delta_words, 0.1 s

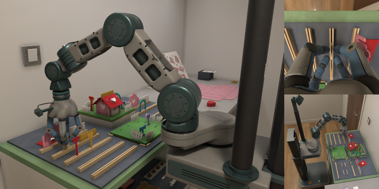R -291 403 815, 0 100 0, -19 0 98, 21, tips 0 -20 157, 19 0 157, 0 20 157, -20 0 157. Base. Camera 470, 0 27 96, 100 0 0

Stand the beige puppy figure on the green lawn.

R right 0 close 7t500504500i495500500m500496500r505500500 B500500500
